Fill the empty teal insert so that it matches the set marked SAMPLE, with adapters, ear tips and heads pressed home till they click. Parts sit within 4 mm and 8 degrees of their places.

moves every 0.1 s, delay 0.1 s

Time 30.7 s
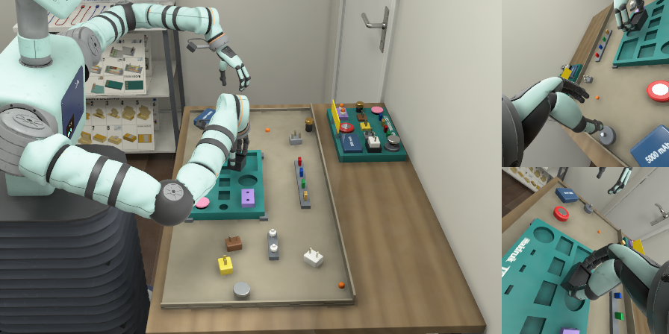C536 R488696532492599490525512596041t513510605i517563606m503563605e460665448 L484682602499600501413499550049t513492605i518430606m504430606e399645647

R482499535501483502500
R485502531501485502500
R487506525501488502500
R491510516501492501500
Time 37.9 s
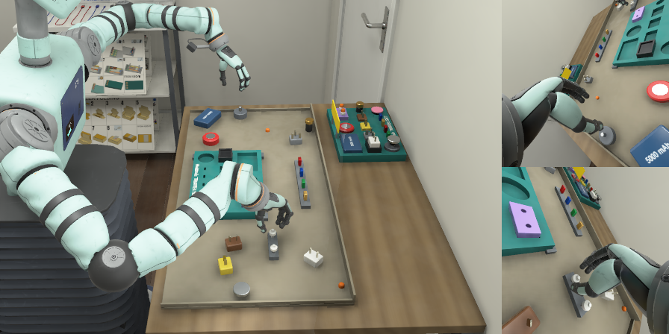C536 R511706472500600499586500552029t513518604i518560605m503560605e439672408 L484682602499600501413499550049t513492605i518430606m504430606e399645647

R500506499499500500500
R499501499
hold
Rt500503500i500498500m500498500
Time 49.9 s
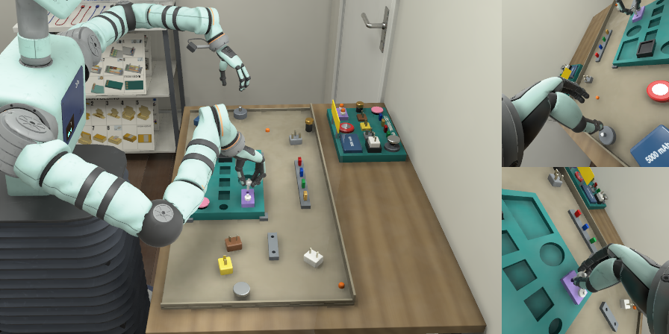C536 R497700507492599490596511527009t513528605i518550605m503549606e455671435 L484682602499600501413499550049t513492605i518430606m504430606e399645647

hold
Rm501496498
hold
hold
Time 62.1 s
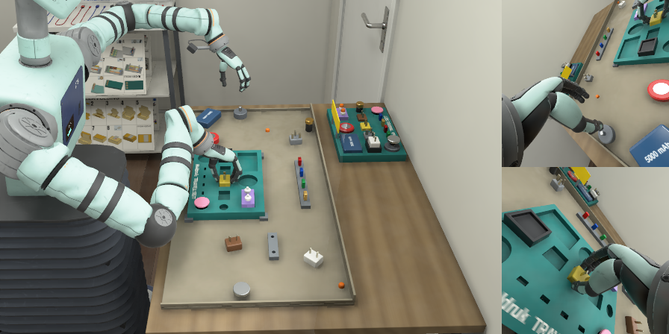C536 R481707520501600496600499504023t513520604i518556605m503556605e449684449 L485685604499600500411499546050t513492605i518430606m504429606e398646647

Rt500499500i500502500m501502500 L506529519500488500500
R499499499t500498500i500502500m500502500 L506531519500487499500
R499497498i500502500m500502500 L505530518501487499500
R500491494t500495500i500505500m500506500 L504523513501490500500
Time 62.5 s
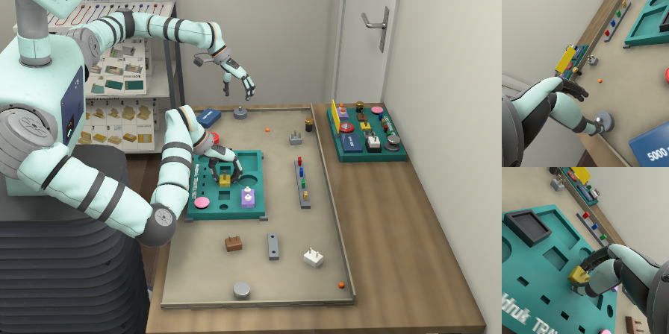C536 R481707520501600496600499504028t513518604i518558605m504558605e449684449 L488699612499600500404499529057t513495605i518426606m504426606e397652646

R501484489500498500500t500494500i500506500m500507500 L503515508500494500500
R501482478500495500500t500496500 L501507503
R501482466501493500500i500503500
R502483458501492501500
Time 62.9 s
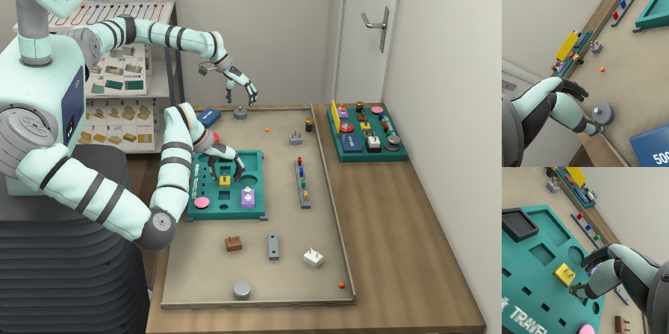C536 R482700511501600497599499510039t512513604i518564605m504565605e449682439 L489703615499600499403499524057t513495605i518426606m504426606e397655646

R503485454500491501500
R504486452500491501500
R504486452500491500500
R504485453500491500500
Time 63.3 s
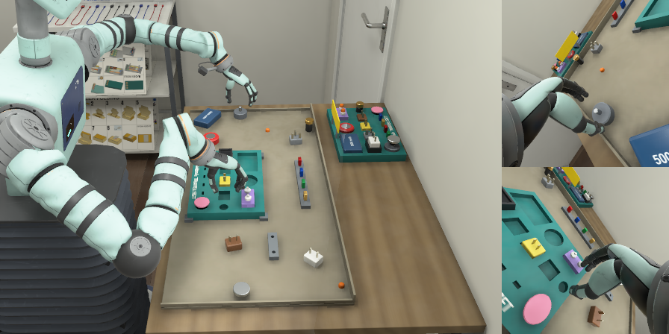C536 R484694491501600498597500524040t512513604i518565605m504565605e443677418 L489703615499600500403499524057t513495605i518426606m504426606e397655646

R504485453500490501500
R504486452500490501500
R504486452500491500500
R504486453500491500500
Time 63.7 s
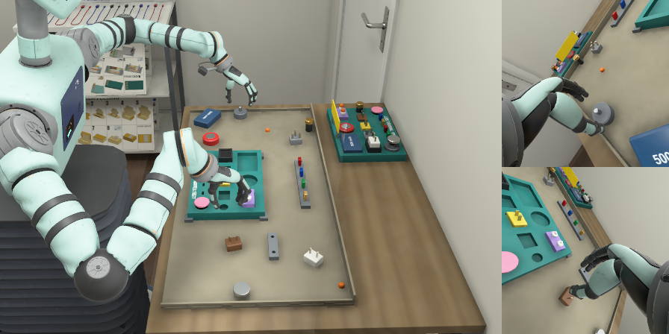C536 R487688470501600498592500538040t512513604i518565605m504565605e431670400 L489703615499600500403499524057t513495605i518426606m504426606e397655646

R503486454500491501500e473486474
R503486455500491501500e475489480
R503488458500492500500
R503492469500494500500
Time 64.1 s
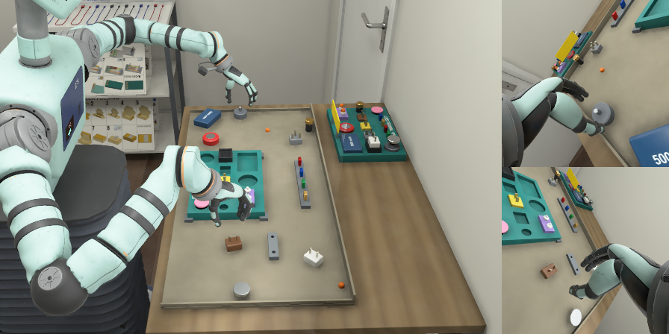C536 R489683450500600499586500551040t512513604i518565605m504565605e420664390 L489703615499600500403499524057t513495605i518426606m504426606e397655646

R502495480500496500500
R501497490
R500499497
hold
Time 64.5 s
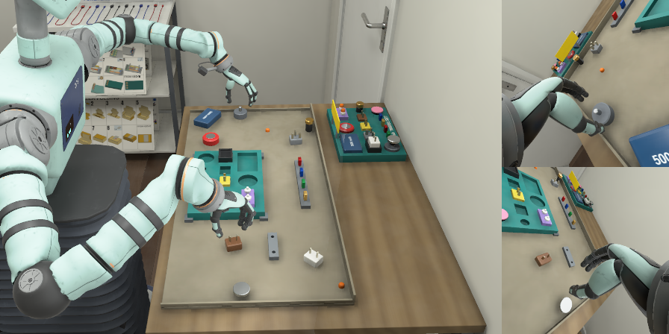C536 R490682445500600499584500554040t512513604i518565605m504565605e417663388 L489703615499600500403499524057t513495605i518426606m504426606e397655646

hold
L499506499
L499514498
L499518498501499500500
L499518499
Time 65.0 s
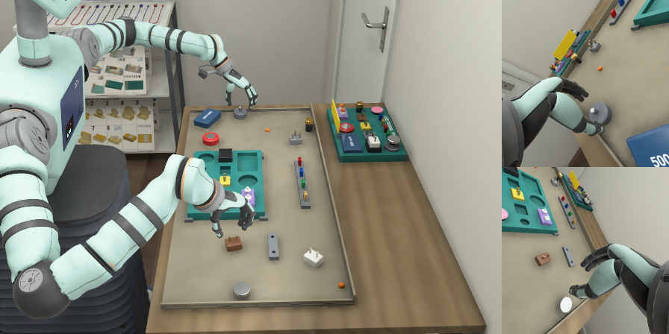C536 R490682445500600499584500554040t512513604i518565605m504565605e417663388 L489708614499600500403499523057t513495605i518426606m504426606e397659645

L499510500
L499502499
hold
Lt500499500i500502500m500503500
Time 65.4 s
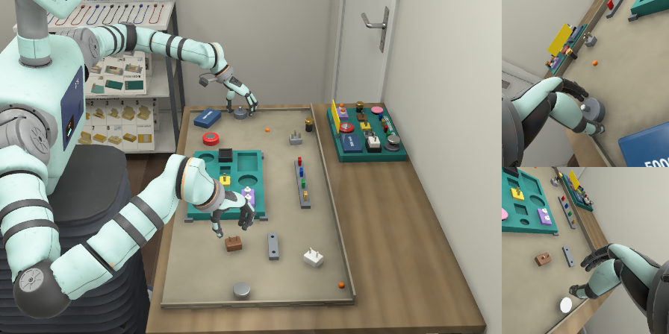C536 R490682445500600499584500554040t512513604i518565605m504565605e417663388 L489712614498600501403498523057t513495605i518426606m504426606e397661644

Lt500497500i500504500m500505500
L499499500
Lt500497500i500504500m500505500
Lt500497500i500504500m500506500
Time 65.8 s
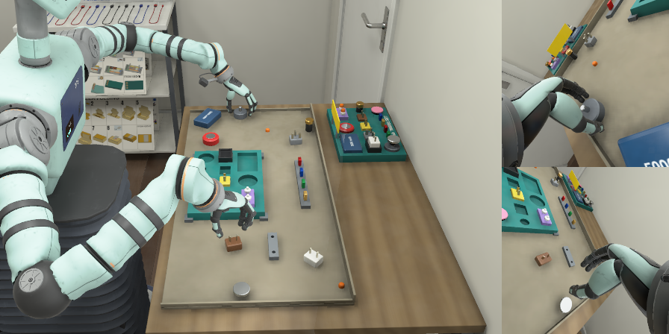C536 R490682445500600499584500554040t512513604i518565605m504565605e417663388 L489712614499600501403498523051t513493605i518430606m504430606e397661644

Lt500497500i500504500m500506500
Lt500497500i500505500m500506500
Lt500496500i500505500m500506500
Li500506500m500503500
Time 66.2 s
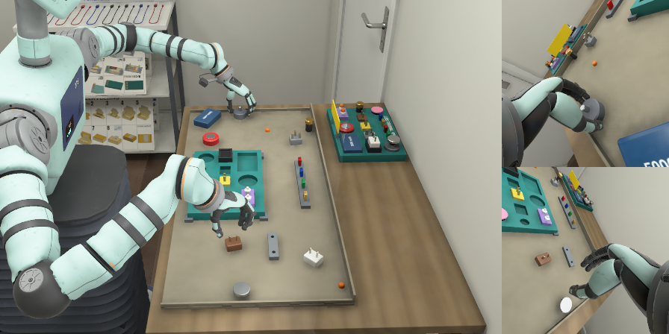C536 R490682445500600499584500554040t512513604i518565605m504565605e417663388 L489712614499600501403498523042t513490605i518435606m504437606e397661644

Lt500501500i500506500m500500499
Lt500497500i500503500m500503499
Lt500487498i499507498m500506498
Lt501481497i499509497m500507498
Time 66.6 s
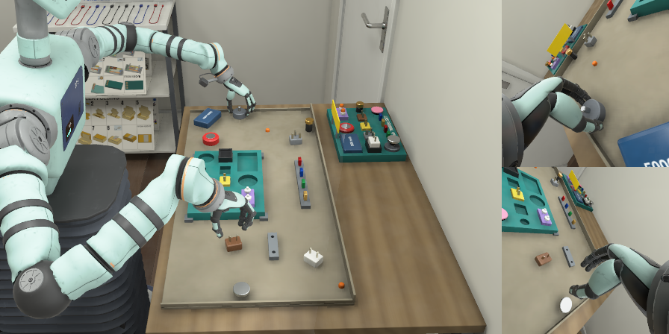C536 R490682445500600499584500554040t512513604i518565605m504565605e417663388 L489712614499600501403498523040t513491605i518439606m504439605e397661644

hold
L499498499i500510498m500507498
L497494495500502500500
L495490488499504500500
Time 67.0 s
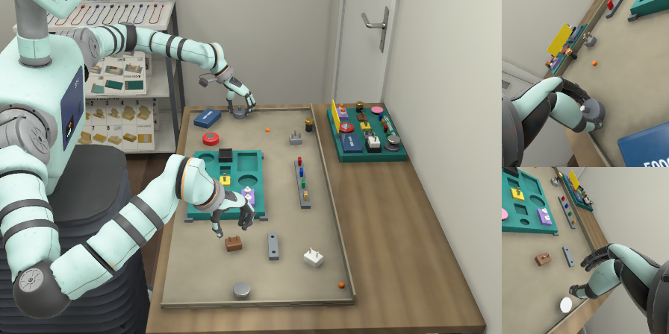C536 R490682445500600499584500554040t512513604i518565605m504565605e417663388 L489712613498600501403498523038t513489605i518439605m503439605e397660644

L491489476498508500500
L487490465498512499500e502505498
L485489458498514499500t500482497i499511498m501508498
L484488455497515500500t500480496i499512497
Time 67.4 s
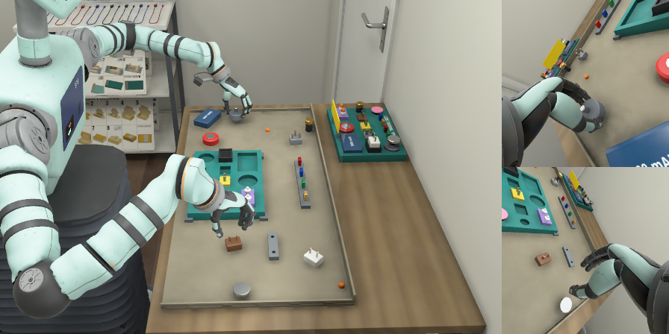C536 R490682445500600499584500554040t512513604i518565605m504565605e417663388 L485708601499600499407500537037t513489605i518439605m503439605e397661644

L484488454497516500500t501478496i499513497m500509498
L484488454497516499500t501477495i499514496m500510497
L484488454497516499500
L484488454496516499500
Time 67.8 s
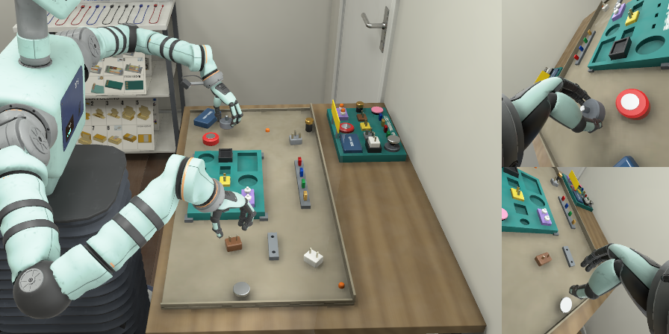C536 R490682445500600499584500553040t512513604i518565605m504565605e417663388 L478703581500600496418502557037t513489605i518439605m503439605e402662643

L484488454497516499500
L483488454497516499500
L484489456497516499500e521514486
L485491459497515499500e521516485
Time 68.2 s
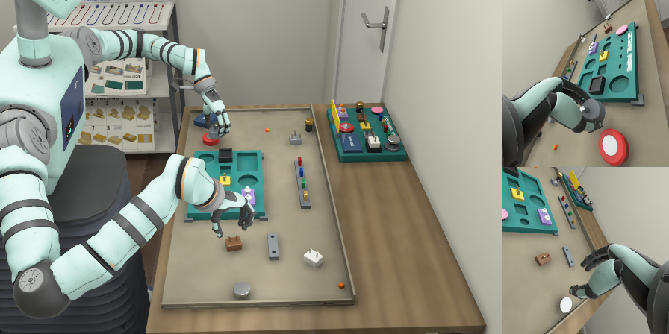C536 R490682445500600499584500553040t512513604i518565605m504565605e417663388 L471699561500600492434506575037t513489604i518440605m503439605e410667638

L488500467497512499500t501480497i499511498m501508498
L491508476498508499500t500483497i499510498
L494512487499504499500i499509498m501507498
L496514496499502500500
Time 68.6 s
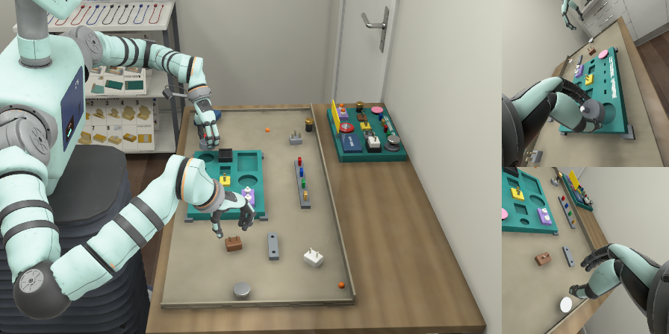C536 R490682445500600499584500554040t512513604i518565605m504565605e417663388 L467700548500599489447509584037t513489604i518439605m503439606e415673633

L498508500i500510498
L499502501
hold
hold
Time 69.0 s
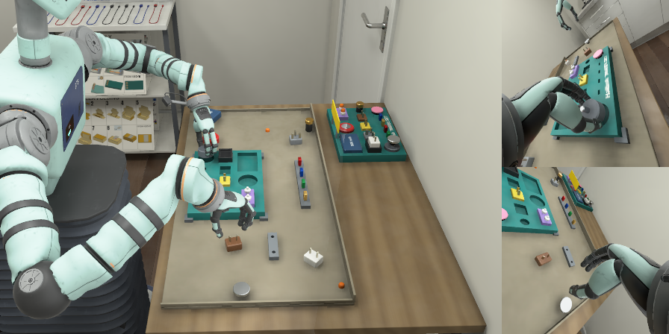C536 R490682445500600499584500553040t512513604i518565605m504565605e417663388 L466704548500599488448510585037t513489604i518439605m503439606e414675633

L499501498501499498500
L498504497501499497500
L498504498501500497500
L499502500
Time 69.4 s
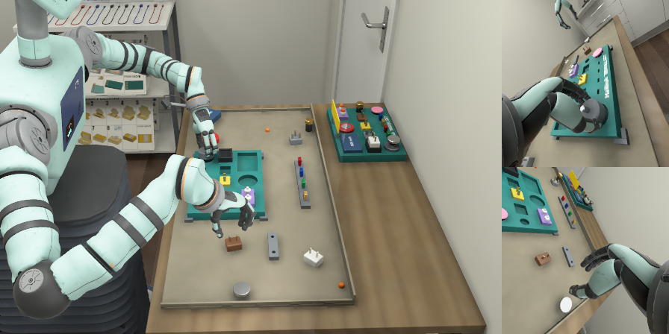C536 R490682445500600499584500554040t512513604i518565605m504565605e417663388 L466705547502599489447510584037t513489604i518439605m504439606e413676632

L499500502
L499499503
L499499502
L499500501502500500500
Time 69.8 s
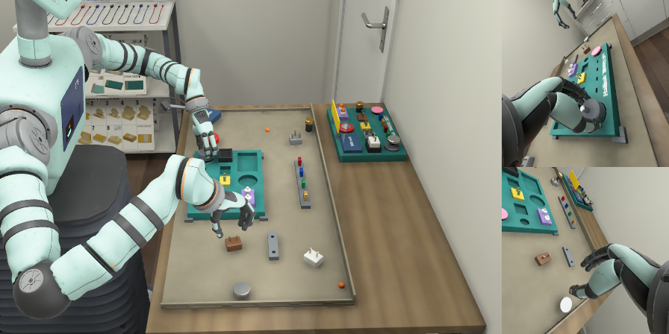C536 R490682445500600499584500554040t512513604i518565605m504565605e417663388 L466706547503599490448510585037t513489604i518439605m504439606e412676633

L498502500505500501500
L499502498507500500500t501483497m500509497
L499501498507500500500t502480497i499512497m500510497
L499500498506500500500t501484498i499510498m500508498
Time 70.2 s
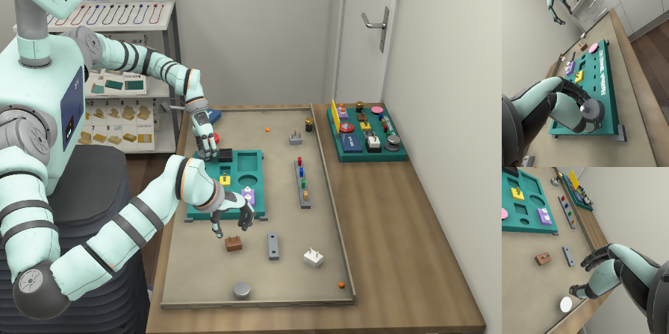C536 R490682445500600499584500553040t512513604i518565605m504565605e417663388 L466707547503600498448504585037t513489604i518439605m503439605e416676631

L499500498504500500500
hold
hold
hold
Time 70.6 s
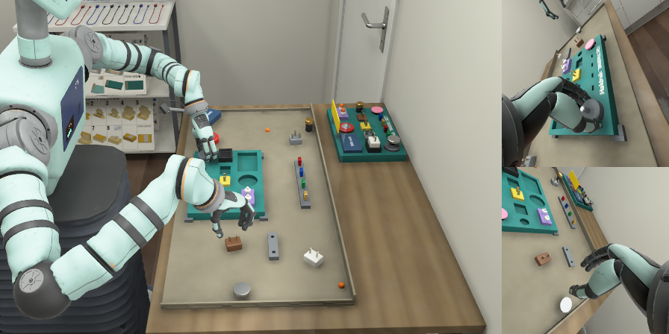C536 R490682445500600499584500554040t512513604i518565605m504565605e417663388 L466708547503600502448499585037t513489604i518440605m503439606e418675630

L499500500t500491499i499505499m500504499
Lt500499500i500500501m500501500
Lt500501500i500499500m500499500
Lt500501500i500498500m500498500
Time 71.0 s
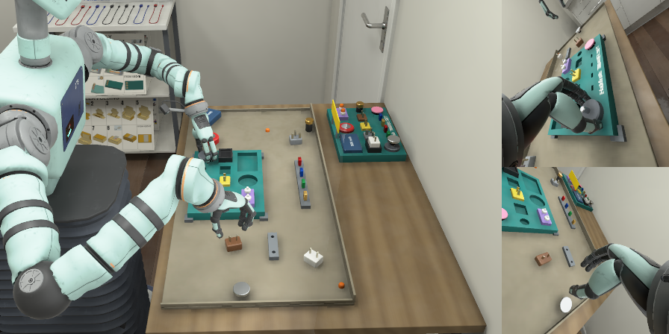C536 R490682445500600499584500553040t512513604i518565605m504565605e417663388 L466708547503600502448499585040t513491605i518439606m503439606e418676630

L499498501t500501500i500498500m500497500
L499495501t500502500i500497500m500497500
L499488501t500507500i500490500m500490500
L499481503500499500500t500501500i500495500m501496500
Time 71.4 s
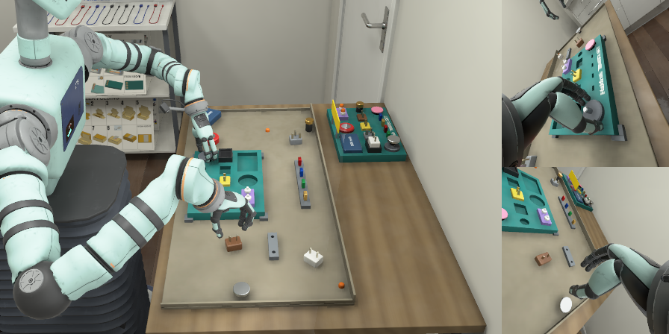C536 R490682445500600499584500554040t512513604i518565605m504565605e417663388 L466706547503600502448499585047t513494605i518434606m503434606e419674630

L499481514500496500500t500504500i500492500m501493500
L500486527499493501500t500505500i500492500m500492500
L500495539499491501500t500504500i500493499m500493499e471485521
L500503547499489501500t500502500e464486521
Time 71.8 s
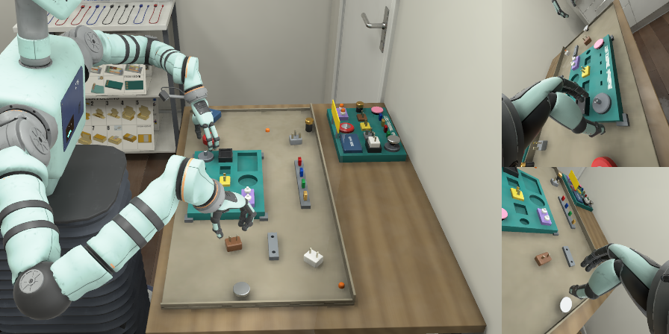C536 R490682445500600499584500554040t512513604i518565605m504565605e417663388 L466701558501600502440500580062t513499605i518424606m503424606e412667638

L501508547500488502500e465486519
L501511541500490502500m500499500
L501512528500493501500
L500512516500496500500
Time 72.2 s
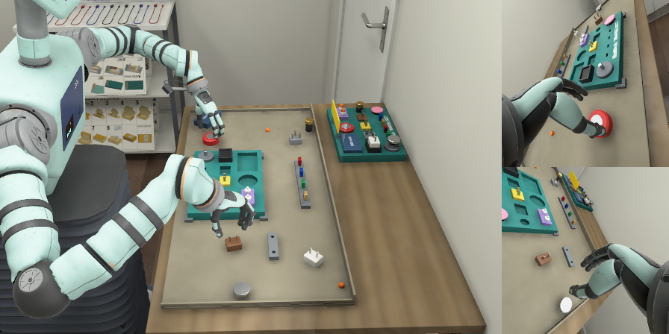C536 R490682445500600499584500553040t512513604i518565605m504565605e417663388 L467705575499600500429499570064t513499605i518423605m503423605e399662644

L499506507501498500500
L499501502
hold
hold
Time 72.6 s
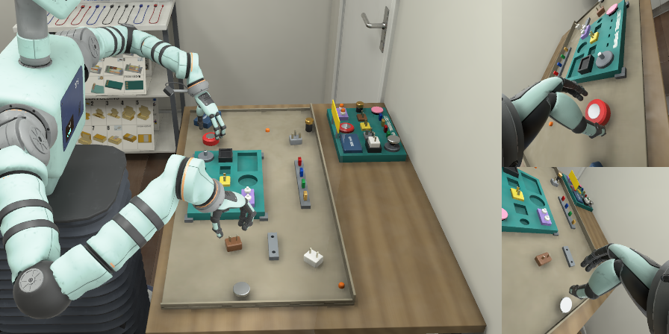C536 R490682445500600499584500554040t512513604i518565605m504565605e417663388 L467707577499600501427498569064t513499605i518423605m503423605e398662644

L500503500
L501507499
L501508499
L500508501
